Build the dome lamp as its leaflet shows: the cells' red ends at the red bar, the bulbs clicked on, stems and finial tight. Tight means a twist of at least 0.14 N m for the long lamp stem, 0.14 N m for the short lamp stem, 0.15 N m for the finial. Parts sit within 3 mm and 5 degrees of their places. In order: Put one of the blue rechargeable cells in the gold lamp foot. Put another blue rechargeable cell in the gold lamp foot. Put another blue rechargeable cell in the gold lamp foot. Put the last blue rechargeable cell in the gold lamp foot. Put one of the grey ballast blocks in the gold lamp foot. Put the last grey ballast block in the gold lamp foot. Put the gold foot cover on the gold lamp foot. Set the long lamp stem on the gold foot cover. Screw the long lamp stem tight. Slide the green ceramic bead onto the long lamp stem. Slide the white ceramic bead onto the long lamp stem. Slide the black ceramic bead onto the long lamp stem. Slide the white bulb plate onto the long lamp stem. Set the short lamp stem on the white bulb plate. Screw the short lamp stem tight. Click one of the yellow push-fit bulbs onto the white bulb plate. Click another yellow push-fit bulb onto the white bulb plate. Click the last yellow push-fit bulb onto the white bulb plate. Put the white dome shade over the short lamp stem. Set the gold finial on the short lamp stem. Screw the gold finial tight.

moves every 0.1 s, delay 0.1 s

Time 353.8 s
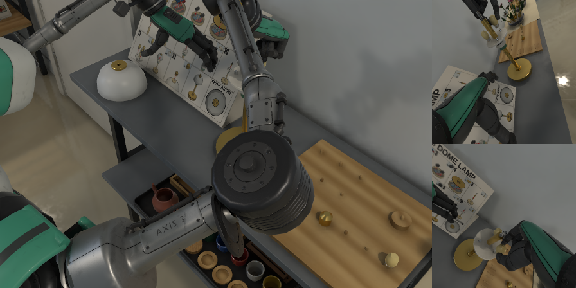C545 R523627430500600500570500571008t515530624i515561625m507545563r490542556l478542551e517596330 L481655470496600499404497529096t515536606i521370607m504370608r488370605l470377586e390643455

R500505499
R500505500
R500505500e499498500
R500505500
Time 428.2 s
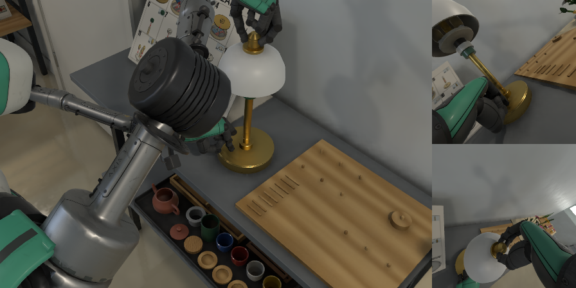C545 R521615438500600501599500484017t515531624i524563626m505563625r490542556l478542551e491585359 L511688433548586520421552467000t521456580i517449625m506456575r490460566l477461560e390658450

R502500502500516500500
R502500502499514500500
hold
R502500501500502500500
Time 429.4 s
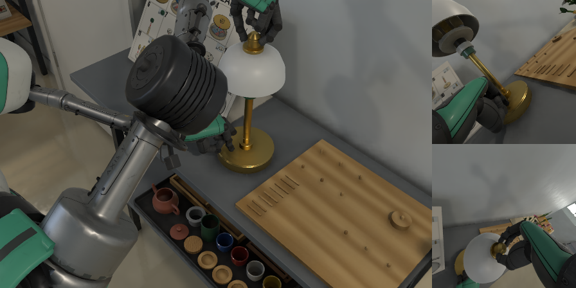C545 R521615437501600500600499507022t515529625i525566626m505565626r490542556l478542551e498583350 L511688433548586520421552467000t521456580i517449625m506456575r490460566l477461560e390658450

R503503502499449501500t500497500i500503500m500503500
R502502502499449501500
R503503502499449501500r500498502l500499502e526521475
R504503502500449501500i499500500m501500500r500498506l500499503
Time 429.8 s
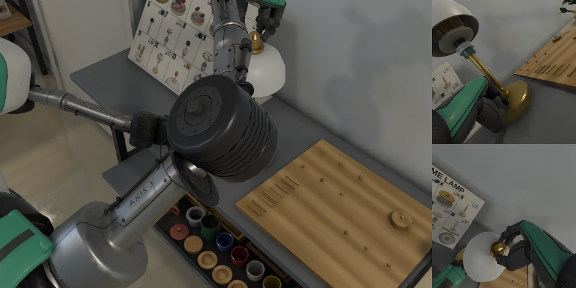C545 R521614437501600500567499574027t515526625i525569626m505568626r490542556l478542551e510588336 L511688433548586520421552467000t521456580i517449625m506456575r490460566l477461560e390658450

R504503503500449501500 Li501506498
R505503503499449501500r500500504e511522506
R504503503499450502500r500500503l500500502
R503503503499451502500
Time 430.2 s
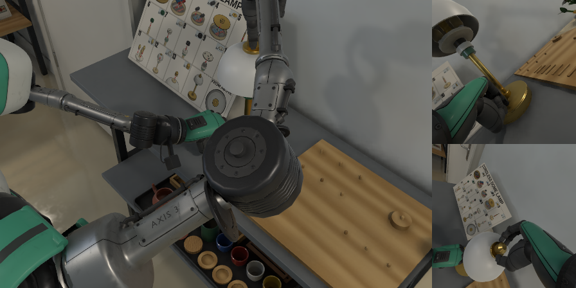C545 R522614437502600500506500600028t515526625i524568626m506568626r490540562l478541554e515595336 L511688433548586520421552467000t521456580i517449625m506456575r490460566l477461560e390658450

R504504503499457501500r500500502
R503503503499464501500r500500502l501500502
R503502503499469500500r500500502
R502503502500479500500r500500502
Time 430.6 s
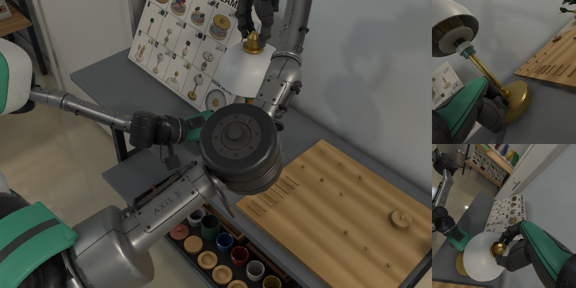C545 R522614437501600501440500580028t515526625i524568626m506568626r490540564l478540557e508601354 L511688433548586520421552467000t521456580i517449625m506456575r490460566l477461560e390658450

Rl500500501
hold
R503502502499500500500l500499501
hold
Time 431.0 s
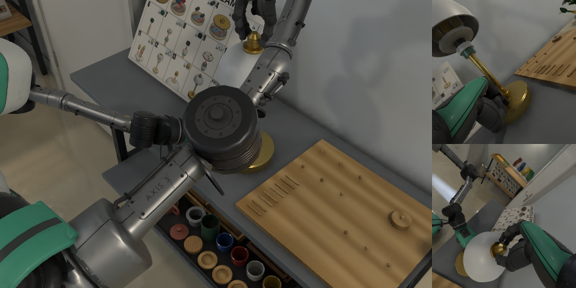C545 R522615437501600501430500571028t515526625i524568626m506568626r490540566l478540558e506601357 L511688433548586520421552467000t521456580i517449625m506456575r490460566l477461560e390658450

Li501506497
R503501502l501500501
Rl501500501
hold
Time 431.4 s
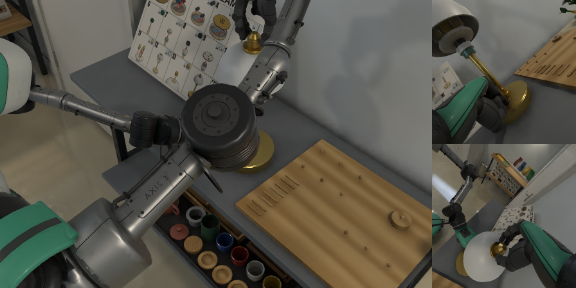C545 R522615437501600501430500571028t515526625i524568626m506568626r490540566l478539559e506601358 L511688433548586520421552467000t521456580i517449625m506456575r490460566l477461560e390658450

Rt500503500i500496500m500497500
Rt500506500i500493500m500494500
R503502502500501500500t500506500i500493500
R503502502500503500500t500506499i500495499m500499499
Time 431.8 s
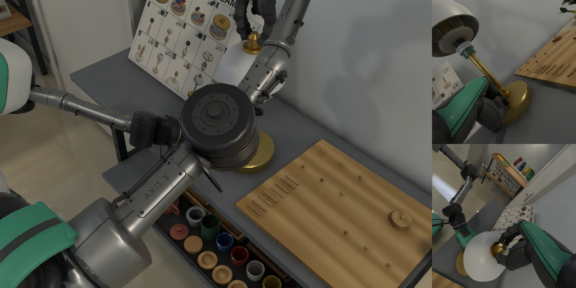C545 R522614437501600501430500572021t515529625i524564626m506565626r490540566l479540559e506601357 L511688433548586520421552467000t521456580i517449625m506456575r490460566l477461560e390658450

R503502502500506501500t501506498i499496498m500497498
R503503502500512501500t502512496i499493497m500494497r500500497l500500498
R503502502500519500500t502514495i498492497m500491497e516498474
R503502502500533500500t502512497i499493498m500494498r500500497l501500497
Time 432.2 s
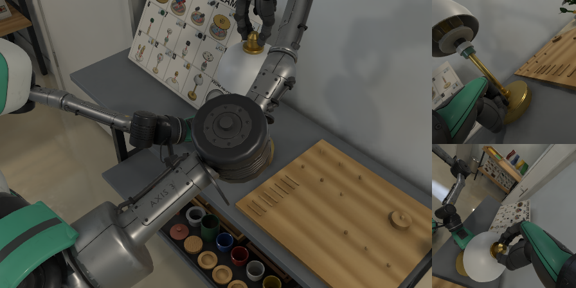C545 R522615437501600501441500581019t514530624i524563625m507564625r490540565l479540558e509602353 L511688433548586520421552467000t521456580i517449625m506456575r490460566l477461560e390658450

R503502501501547500500t502512497r500500497e516489456
R502501501501553500500t502514496i499492498m499494498r500500497l501500498
R502502501501555501500t502515496i498491498m499493498l500500498e496476475
R502502502501555500500t502515495m499492497r500500497l500500498
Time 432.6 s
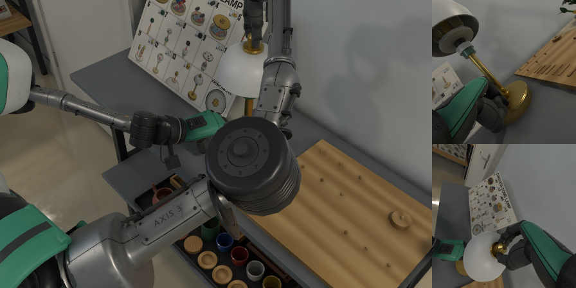C545 R522615437500600500516500599018t514530624i524563626m506564625r490540561l479540555e514594335 L511688433548586520421552467000t521456580i517449625m506456575r490460566l477461560e390658450

R502501502501555500500l500500498
R502501502501555500500i498490497r500501497l500501498e476474515
R502501502500556499500
R502501503500556499500
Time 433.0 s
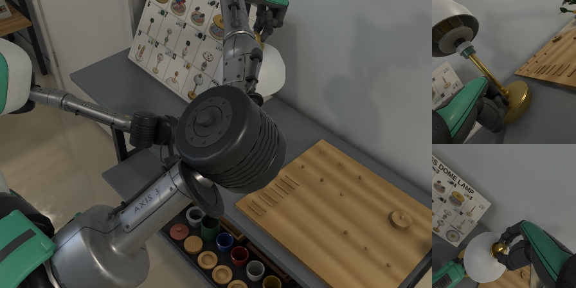C545 R522615437500600501584500555018t514531624i524563626m506563625r490541558l478541553e505584340 L511688433548586520421552467000t521456580i517449625m506456575r490460566l477461560e390658450

R502501503500555499500t503515496r500501498l500501498e464492545
R502500502500553500500
R502500503500550500500
R502500503499538500500r500502499
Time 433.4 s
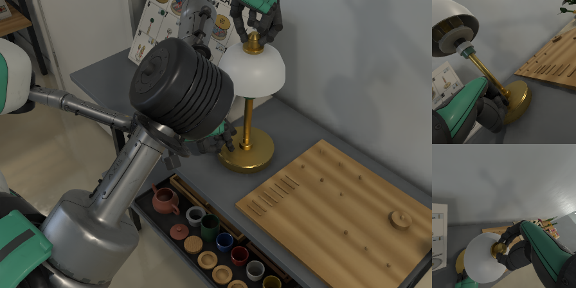C545 R522615438500600501599500487018t515530624i524563626m506563625r490541556l478541551e494583354 L511688433548586520421552467000t521456580i517449625m506456575r490460566l477461560e390658450

R501500502499518500500
hold
hold
hold
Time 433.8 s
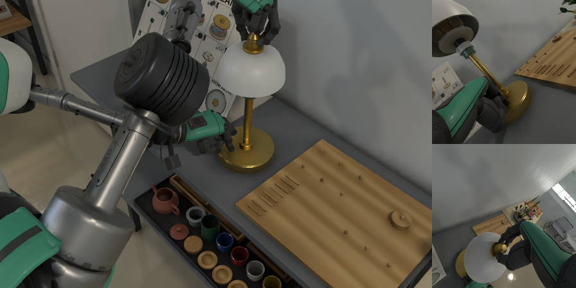C545 R522615438500600501593500463018t515530624i524563626m506563625r490543556l478542551e486588365 L511688433548586520421552467000t521456580i517449625m506456575r490460566l477461560e390658450

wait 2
R501499501
hold
R501499502
hold
Li501505498
Rt501511497i499492498m500495498
R502499501500498500500t500504499i500497499m500498499
R502499501500493500500t500499500i500501500m500501500
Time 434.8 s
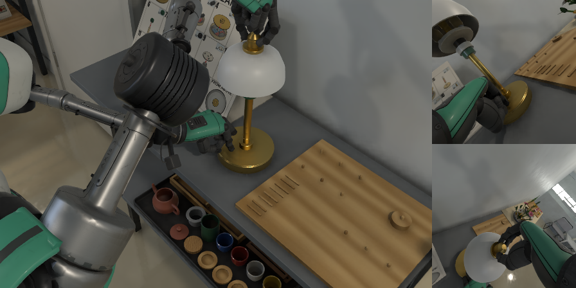C545 R521615438500600501593500464018t515531624i524564626m506563626r490543556l478542551e487587365 L511688433548586520421552467000t521456580i517450625m506456575r490460566l477461560e390658450

R502500501499476500500t500499500m500501500e516485473
R503501501499458500500t500498500i499501500m500502500
R503502500499451501500t500498500i499502500m500502500e532489452
R503503501499449501500t500496500i500503500m500503500 Li500505498
